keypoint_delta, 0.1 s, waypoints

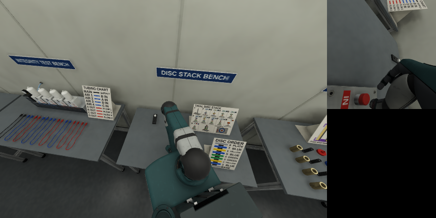R 71 988 309, 28 93 25, -66 0 75, 14, tips 14 25 124, 15 64 125, 7 45 63. Base. Camera 1076, 0 79 62, 100 0 0

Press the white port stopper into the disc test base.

R468476619473512466470508492t501492500i500510500m500498511 B500500500
